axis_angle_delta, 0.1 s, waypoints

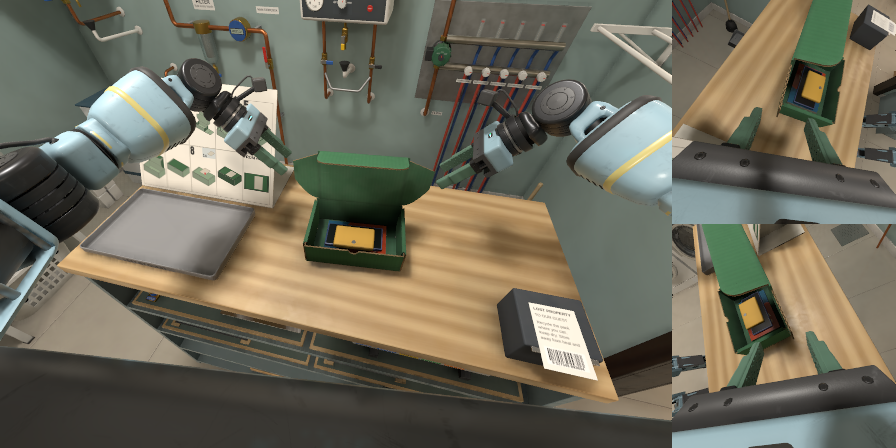R 612 -177 1045, 11 65 -75, 96 -27 -9, 60. L 627 177 1045, 1 -67 -74, -99 -9 6, 60. Base. Head 6 49. Camera 124 8 1414, 66 7 -75, 10 -100 0

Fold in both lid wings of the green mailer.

right position: 0.3 1.1 -1.4; rotation: 0.39 0.77 -0.50 0.4
left position: 0.0 -1.3 -1.3; rotation: 0.95 -0.30 0.10 0.9
base: 0.0 0.0 0.0
head: 0.4 -0.1
